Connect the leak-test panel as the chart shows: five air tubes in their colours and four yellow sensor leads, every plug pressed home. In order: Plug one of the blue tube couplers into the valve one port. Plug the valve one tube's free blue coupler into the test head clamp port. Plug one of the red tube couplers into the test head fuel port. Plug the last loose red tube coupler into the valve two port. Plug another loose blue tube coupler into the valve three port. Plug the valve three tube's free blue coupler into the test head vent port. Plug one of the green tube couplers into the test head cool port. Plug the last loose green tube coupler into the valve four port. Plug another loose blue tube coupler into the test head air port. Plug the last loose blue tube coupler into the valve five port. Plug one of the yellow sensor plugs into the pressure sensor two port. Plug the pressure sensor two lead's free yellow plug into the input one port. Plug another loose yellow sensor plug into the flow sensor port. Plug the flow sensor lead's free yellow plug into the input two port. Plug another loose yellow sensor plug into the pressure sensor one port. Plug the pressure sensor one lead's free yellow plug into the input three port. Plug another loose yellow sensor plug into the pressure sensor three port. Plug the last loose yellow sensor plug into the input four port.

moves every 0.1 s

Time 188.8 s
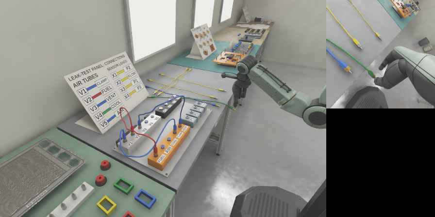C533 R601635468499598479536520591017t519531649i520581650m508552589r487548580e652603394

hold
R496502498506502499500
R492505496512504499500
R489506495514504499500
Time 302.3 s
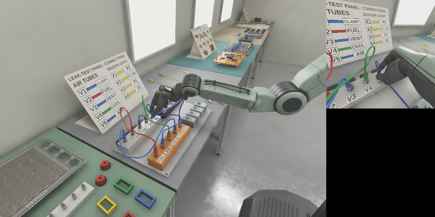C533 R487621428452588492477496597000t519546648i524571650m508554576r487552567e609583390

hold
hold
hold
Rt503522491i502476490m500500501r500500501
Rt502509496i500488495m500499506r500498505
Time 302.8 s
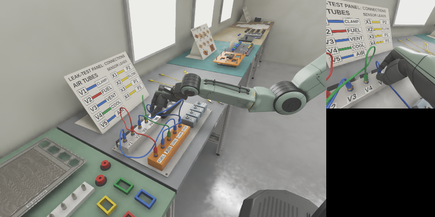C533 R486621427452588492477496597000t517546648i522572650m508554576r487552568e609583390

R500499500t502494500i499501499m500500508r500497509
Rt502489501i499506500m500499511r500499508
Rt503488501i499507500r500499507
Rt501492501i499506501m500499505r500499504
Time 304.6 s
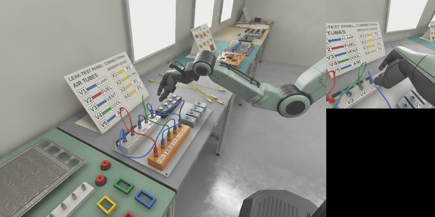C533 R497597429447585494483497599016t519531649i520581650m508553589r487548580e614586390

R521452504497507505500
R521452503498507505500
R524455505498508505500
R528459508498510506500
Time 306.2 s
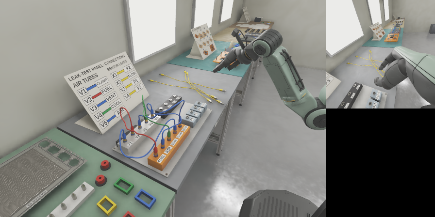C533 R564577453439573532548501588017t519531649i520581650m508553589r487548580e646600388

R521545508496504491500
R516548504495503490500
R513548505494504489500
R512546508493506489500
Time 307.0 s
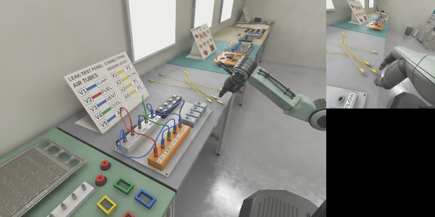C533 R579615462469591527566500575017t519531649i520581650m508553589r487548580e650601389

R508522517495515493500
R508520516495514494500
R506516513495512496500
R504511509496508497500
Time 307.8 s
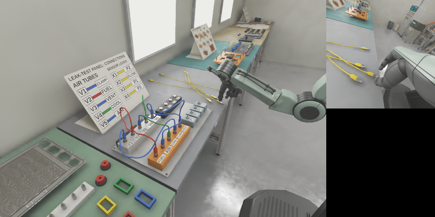C533 R585627471487597523585499553017t519531649i520581650m508553589r487548580e640597397

hold
R495509508500499500500
R492516515
R493518513500499500500
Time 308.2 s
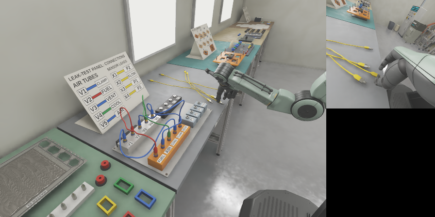C533 R583632475487597522584499554017t519531649i520581650m508553589r487548580e639597398

R495515508
R498508504
R500502501
hold
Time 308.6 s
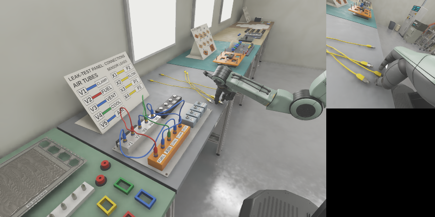C533 R582635476487597522584499554017t519531649i520581650m508553589r487548580e638596399

Rt500502500i500497500
Rt500505500i501494500
Ri501494500
Rt500505500i501494500
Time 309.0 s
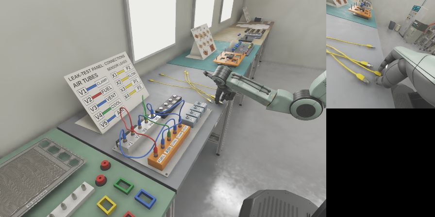C533 R582635476487597522584499554010t520535649i521575650m508553589r487548580e638596399

Rt500504500i500494500
Rt500504500i500494500
Rt500504500i501494500
Rt500504500i501494500
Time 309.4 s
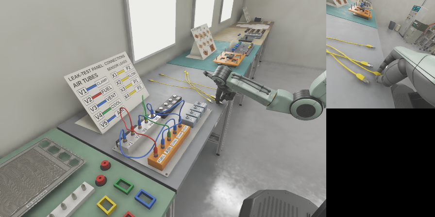C533 R582635476487597522584499554002t520540649i522569651m508553589r487548580e638596399

Rt500504500i501494500
Rt500501500i500497499
Rt500505498i501494497m500500498r500500498
Ri501494497m500500496r500500496
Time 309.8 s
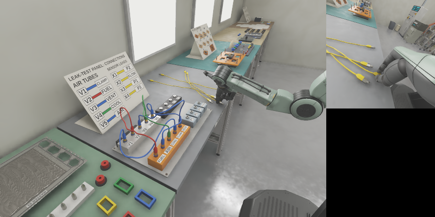C533 R582635476487597522584499554000t520540649i522565651m508553589r487548580e638596399

Rt500510498i501492498
Rm500500496r500500496
Rt501508499m500500496r500500497
Rm500500496r500500497
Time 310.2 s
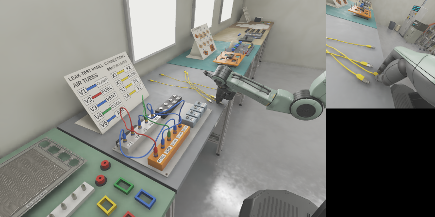C533 R582635476487597522584499554000t519540649i522564651m508553583r487548574e638596399

Rt501508498i501494498m500500496r500501497
hold
hold
Rr500501498
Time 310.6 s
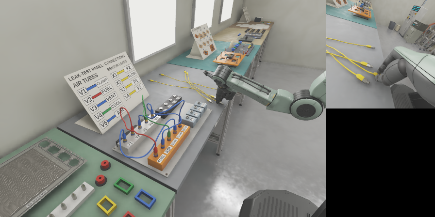C533 R582635476487597522584499554000t519540649i522563650m508553579r487550571e638596399

hold
hold
R504502495500492500500
R509502490500483500500
R513501488500481500500
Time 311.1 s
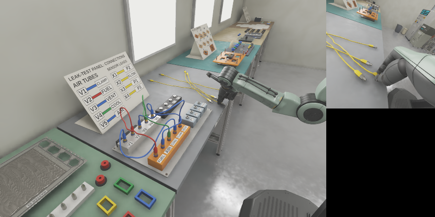C533 R583635474484597521576499564000t520539650i522562650m508553579r487550570e644599396

R513502488500481500500
R511502489500481500500
R510502490500482500500
R507502494500489500500
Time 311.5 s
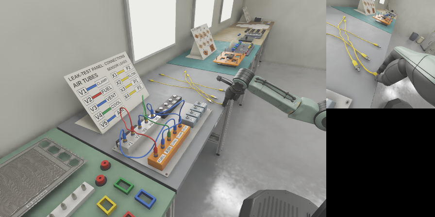C533 R588635469478597515554499584000t520539650i522562650m508553579r487550570e657602388

R505502497t500507498i500498499
R506502497t500502499i500499500
R508503496t500499500i500501500
R507505496
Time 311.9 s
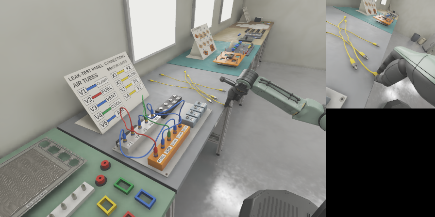C533 R591635467478596515553499585001t521537650i522562650m508553579r487550570e661603386

R505507496i500502500
R502506498t499500500
Rt500499499i499506501
Rt500496499i498515502m500500503r500499503
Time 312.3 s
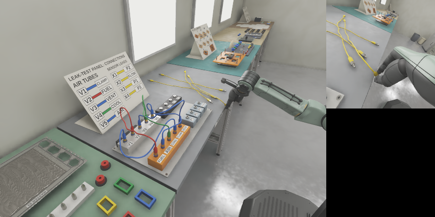C533 R592636467478596515553499585003t520535650i523562650m508553579r487550570e662603385

Rt500510498i501494498m500500509r500498509
Rt500513498i502488496m500500505r500499505
Rt500512499i502489497m500500501r500500501
Ri501494498m500500497r500501497
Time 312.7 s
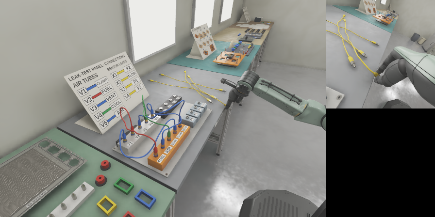C533 R592637467478597515553499585004t519534650i523561650m508553585r487549575e662603385

R500501500
Rt502512497m500500498
hold
hold
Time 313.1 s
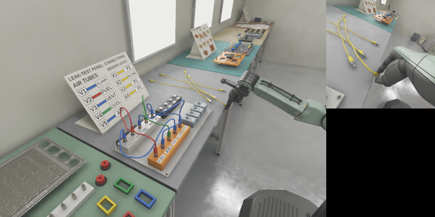C533 R592637467478597515553499585003t518535650i523561650m508552582r487549574e662603385

hold
hold
hold
R506502496
R513505493
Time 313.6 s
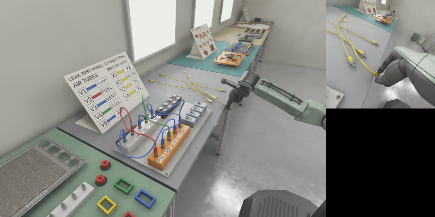C533 R593637466479597515553499585003t519535650i523561650m508552582r487549574e663603384

R517508491
R517511491
R512512493
R506510496
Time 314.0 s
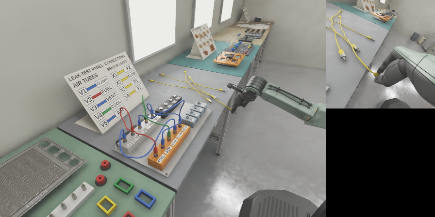C533 R599642462478596515553499585003t519535650i523561650m508552582r487549574e670603380

R502506498
R500502500t502509498i500496499
R500501500t501503500i500499500
Rt500499500i500501500
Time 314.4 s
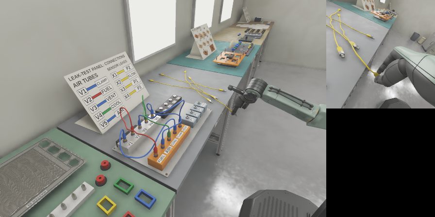C533 R600644462478597515553499585004t519535650i522562650m508552582r487549574e671603379

hold
Ri500501500
Rt500500499
Rt500499499i499506501
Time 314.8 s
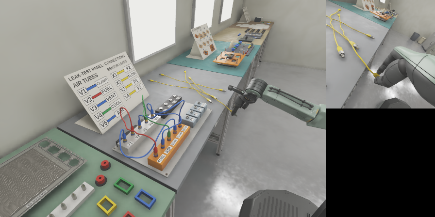C533 R600644462478597515553499585006t519531650i523560650m508552582r487549574e671603379

Rt500497499i498512502m500500502r500500502
Rt501496499i498521501m500500505r500499504
Rt501495499i497521501m500500505r500499505
Rt501496499i499514498m500500504
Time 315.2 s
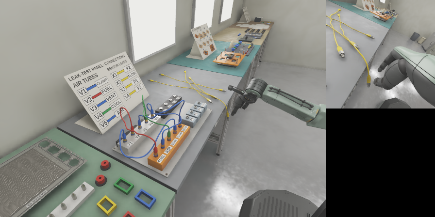C533 R600644462478597515553499585016t519528649i521573652m508552586r487549577e671603379

Rt500498500i499505499m499500503r500500502
Rt500501500
Rt500502500
R500499500t500503500
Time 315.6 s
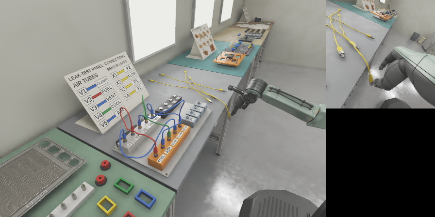C533 R600644462478597515553499585022t519526649i520582650m508552589r487548579e671603379

R501496499t500503500
R502492499499499499500t500503500
R501490502494496497500t500503500
R499489506490493494500
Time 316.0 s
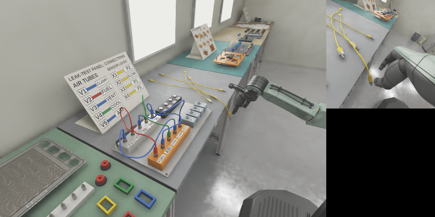C533 R600641462480597510551501586019t520530649i520582651m508552589r487548579e670603380

R497490508487491492500
R497491508486491492500
R497492507487492492500
R497493506489493492500
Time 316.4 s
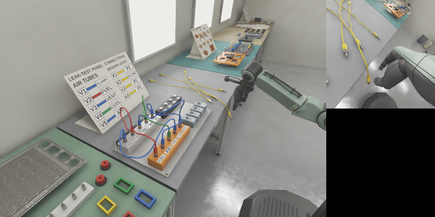C533 R600637464491599488540514591017t520531649i520582651m508552589r487548579e660602388

R498495504492496493500
R499496503495498496500
R499498502498499498500
hold
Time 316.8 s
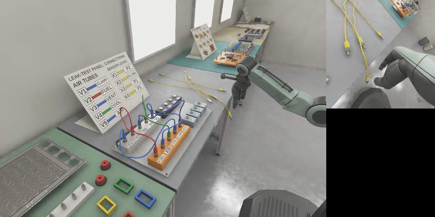C533 R600635465499598480537519591017t520531649i520582651m508552589r487548579e654601394

hold
hold
hold
hold
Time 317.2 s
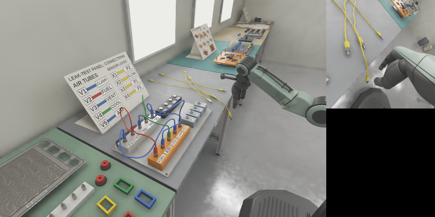C533 R599635465499598480537519591017t520531649i520582651m508552589r487548579e654601394

hold
hold
hold
R499510496497500507500
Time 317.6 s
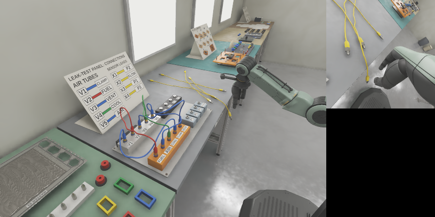C533 R599635465499598480537519591017t520531649i520582651m508552589r487548579e654601394

R498519493494501514500
R499522492494502517500
R498521493495502517500
R495521493497501512500
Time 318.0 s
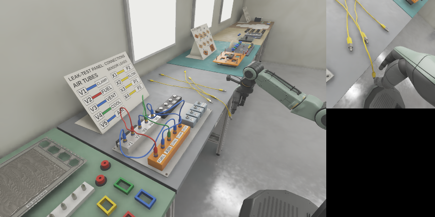C533 R597644462476593472532535588017t520531649i520582651m508552589r487548579e662603388

R492519495498501506500
R494511497
hold
hold
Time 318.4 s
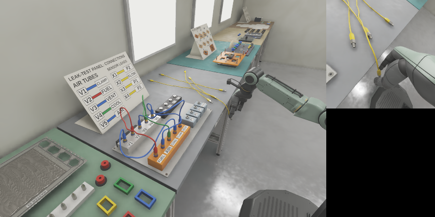C533 R595649460471591471531538587017t520531649i520582651m508552589r487548579e664603387

Rt500501500i501496500
R500500500t500505500i501493500
Ri501493500
Rt499505500i500493500
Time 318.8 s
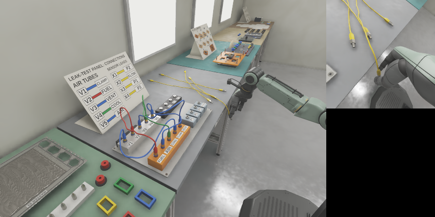C533 R595649460471591471531538587012t520533649i521577651m508552589r487548579e664603387

Rt499504500i500493500
Rt500504500i501493500
Rt500504500i501493500
Rt500505500i501493500
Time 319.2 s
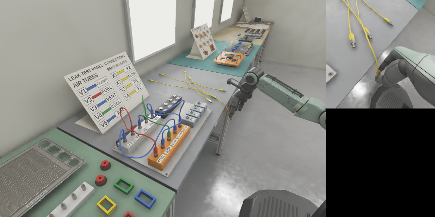C533 R595649460471591471531538587003t519539649i522569651m507552589r487548579e664603387

Rt501505499i501493498
Rt502515495i503484493m501500497r500500498
Rt503525490i504475488m501500496r500500496
Rt504528489i505473487
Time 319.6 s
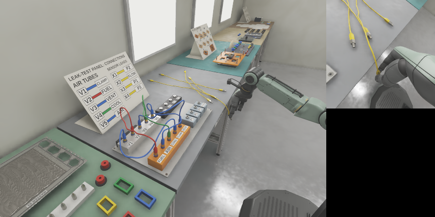C533 R595649460471591471531538587000t519540648i524566650m508552587r487549577e664603387

Rt504528489m500500496r500500496
Rt506526490i502472487m500500496r500500497
Ri504473488m500500496r500500497
Ri505473488m500500496r500501497
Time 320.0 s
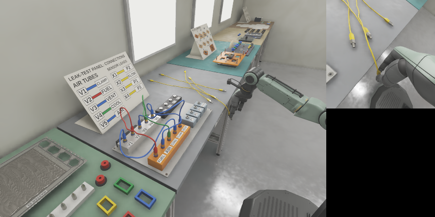C533 R595649460471591471531538587000t517541648i522566650m508552582r487549573e664603387

hold
Rt507526490i504472487m500500496r500501497
hold
R500497500501499501500m500501497r500501497
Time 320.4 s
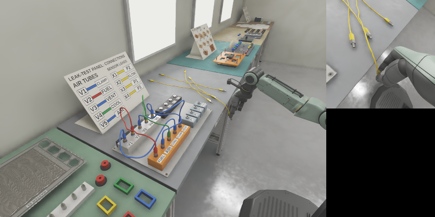C533 R595649460471591471531538587000t517541648i522566650m508553578r487550570e664603387

R502484501502498504500
R503468501504496508500
R504456502506495512500t508527490m500501499r500501499
R504450503506494513500
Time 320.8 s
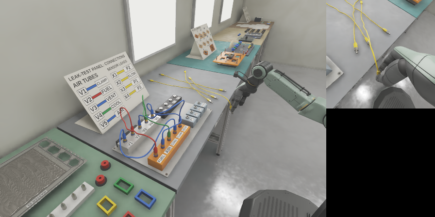C533 R596636461462589475522535591000t518541648i522566650m508554576r487551567e667603383

R501448508507494512500
R497450513507495510500
R491452519507496508500
R488454524508497506500
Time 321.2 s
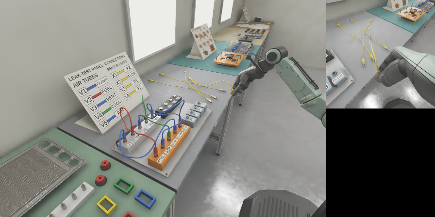C533 R595616465452585480511528595000t519541648i522566650m508554576r487551567e666603386

R487455525508498505500
R487456525508498505500
R487457525508498505500
R488457526508499505500
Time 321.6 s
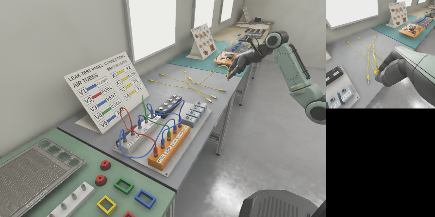C533 R588594479445583490505515599000t519541648i522566650m508554576r487551567e658601399

R488456526507499506500
R487457526507499506500
R486457526506499505500
R485457526505499505500
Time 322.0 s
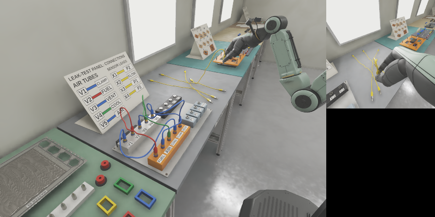C533 R583574491439579498503505600000t519541648i522566650m508554576r487551567e650596413

R483458527504500504500
R482458528503500502500
R480459529
R479460529501500501500
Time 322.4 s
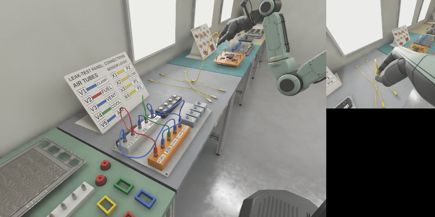C533 R575555504437577500502501600000t519541648i522566650m508554576r487551567e639585431

R478459528
R479459528
R479459528
R479461528
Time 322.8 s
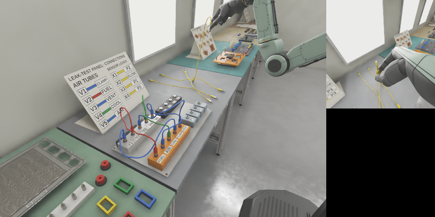C533 R565537517436577500502501600000t519541648i522566650m508554576r487551567e630568446

R480463527
R483466524
R488475517
R492485510
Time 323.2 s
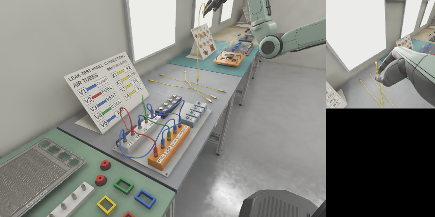C533 R559524527436577500502501600000t519541648i522566650m508554576r487551567e623553455

R496494504
R499498501
hold
hold
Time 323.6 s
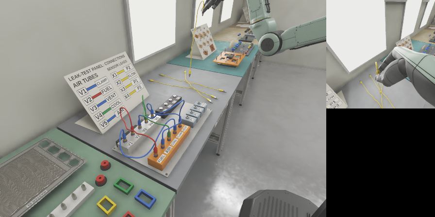C533 R557521529436577501502501600000t519541648i522566650m508554576r487551567e623551456

hold
hold
hold
hold
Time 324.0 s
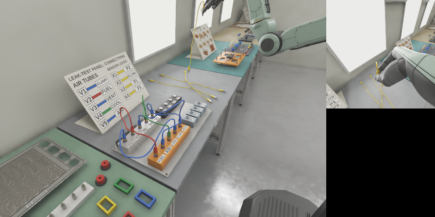C533 R557521529436577501502501600000t519541648i522566650m508554576r487551567e623551456

hold
hold
hold
Rt507527490i505473488
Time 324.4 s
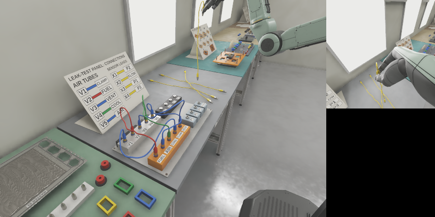C533 R557521529436577501502500600000t519541648i522566650m508554576r487551567e623551456

hold
hold
hold
hold
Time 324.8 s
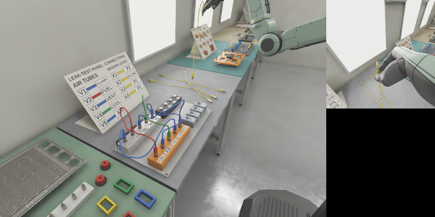C533 R557521529436577501502500600000t521541648i522566650m508554576r487551567e623551456

hold
hold
hold
hold
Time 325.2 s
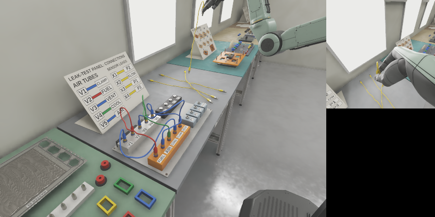C533 R557521529436577501502501600000t522541648i522566650m508554576r487551567e623551456

hold
hold
Rt503527490
hold
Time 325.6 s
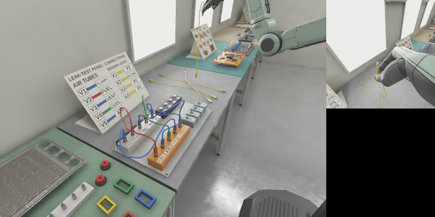C533 R557521529436577501502501600000t521541648i522566650m508554576r487551567e623551456

hold
hold
hold
hold
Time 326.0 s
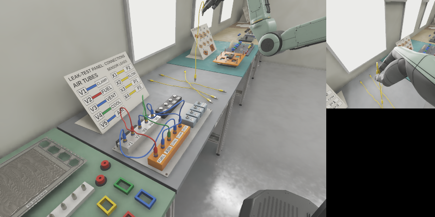C533 R557521529436577501502500600000t521541648i522567651m508554576r487551567e623551456

hold
hold
hold
hold
